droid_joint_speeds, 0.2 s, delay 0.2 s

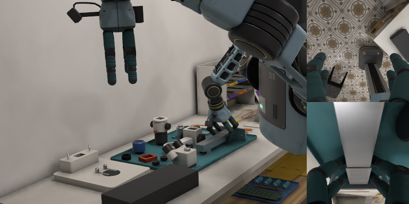R joints 38 130 -93 114 78 -50 40, 80 -639 34, -28 -30 -91, 73 -68 0, 33, tips 19 -23 130, 19 26 131, -19 26 131, -19 -23 131. L joints 132 34 -103 64 -62 115 -57, 494 237 430, 0 0 -100, 0 -100 0, 112, tips 19 66 131, 19 -66 131, -19 -66 131, -19 66 131. Torso joints 621. Base. Camera 526 1186 567, -9 -97 -20, -99 11 -5

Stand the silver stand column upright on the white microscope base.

[0.00, 0.20, 0.15, 0.08, 0.17, -0.13, -0.19, 0.84, 0.000, 0.000, 0.000, 0.000, 0.000, 0.000, 0.000, 0.000, 0.000, 0.000, 0.000, 0.000, 0.00, 0.00, 0.00, 0.00, 0.00, 0.00, 0.00, 0.00, 0.000, 0.000, 0.000, 0.000, 0.000, 0.000, 0.000, 0.000, 0.000, 0.000, 0.000, 0.000, 0.000, 0.000, 0.000, 0.00]
